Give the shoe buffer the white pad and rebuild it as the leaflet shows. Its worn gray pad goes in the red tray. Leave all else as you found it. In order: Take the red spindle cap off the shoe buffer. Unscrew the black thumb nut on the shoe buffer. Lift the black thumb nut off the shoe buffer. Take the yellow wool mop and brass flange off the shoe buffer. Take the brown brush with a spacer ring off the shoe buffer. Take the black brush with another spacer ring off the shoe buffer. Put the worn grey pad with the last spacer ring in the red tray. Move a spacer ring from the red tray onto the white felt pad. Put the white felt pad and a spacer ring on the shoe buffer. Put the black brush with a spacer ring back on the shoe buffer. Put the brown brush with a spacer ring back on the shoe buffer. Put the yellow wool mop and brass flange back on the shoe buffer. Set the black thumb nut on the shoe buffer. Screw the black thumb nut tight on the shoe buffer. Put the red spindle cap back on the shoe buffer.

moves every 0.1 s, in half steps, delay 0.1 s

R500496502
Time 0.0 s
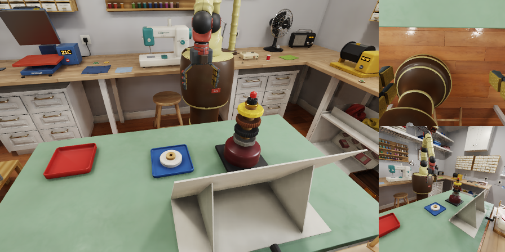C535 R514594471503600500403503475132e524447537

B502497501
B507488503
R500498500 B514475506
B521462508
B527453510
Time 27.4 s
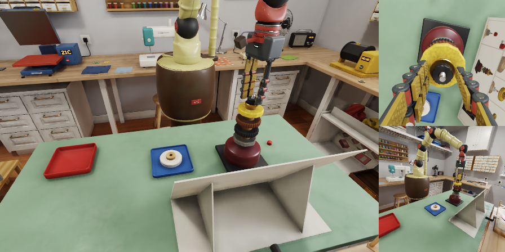C535 R549566393499600503533503406042e518455483

R499496504500628500500
R497496504500628498500
R498496502500628500500
R496496501500628500500
R498496502500628500500
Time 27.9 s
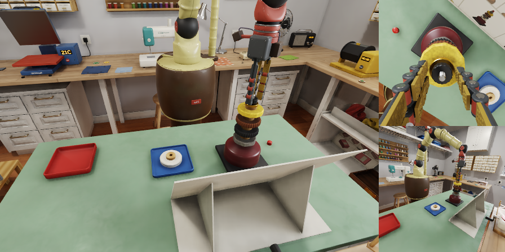C535 R550566394502600501430502429042e518455483

R498496502500628498500
R498498502500628498500
R496498501500628500500
R496496501500628500500
R498496502500628500500
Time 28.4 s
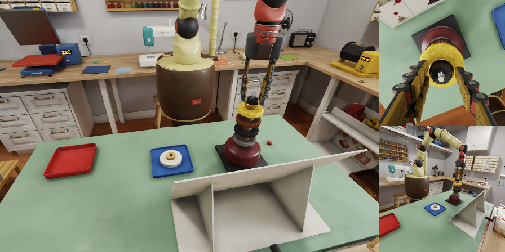C535 R552566393502600499405503532042e518455483

R498496502500628500500
R498496502500628500500
R498496502500628500500
R498496502500628500500
R498498502500628500500
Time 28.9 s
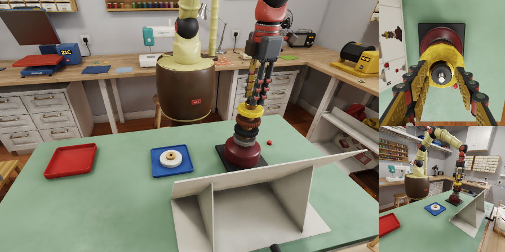C535 R552566391500600498487502599042e518455483

R498498502498602500460
R498498502498554500460
R498498502500516500460
Re505498487
R498498502500498500463
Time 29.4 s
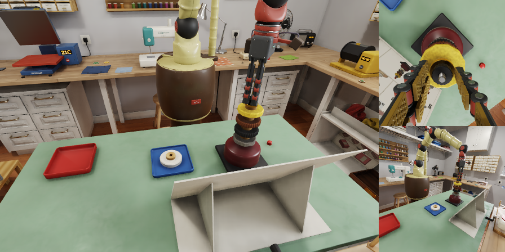C535 R551566390498600498553503585037e518455483

hold
hold
hold
R498496502500474500500
R498496502500426498500
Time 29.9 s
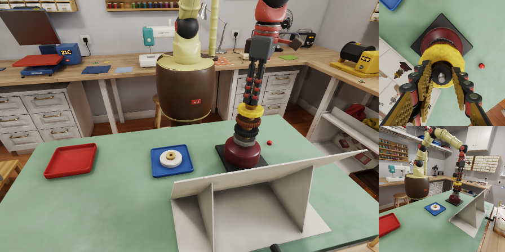C535 R551566390498600498552503585030e518455482

R498496502500388498500
R498496502500374500500
R498496502500372500500
R498496502500372500500
R498496502500372498500
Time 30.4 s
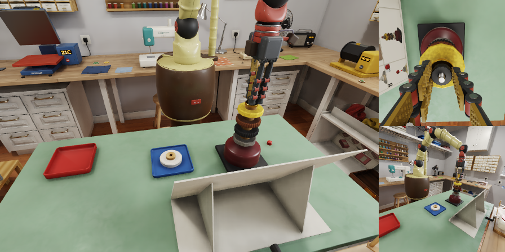C535 R552566391500600497468503595029e518455483

R499496504500372500500
R499496504500372500500
R497496504500372500500
R497496504502372500500
R497496504502372500500
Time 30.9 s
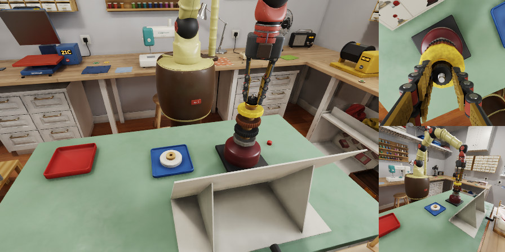C535 R552566393502600499401503513029e518454483

R497494504500372500500
R497494504500372500500
R497494504500372500500
R495494503500372500500
R495494503500372502500
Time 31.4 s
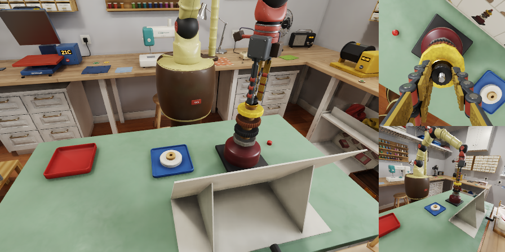C535 R550566394502600502444503417029e518454483

R495494503500372502500
R495494503500372502500
R495494503500372500500
R494494501500372500500
R494494501500372500500
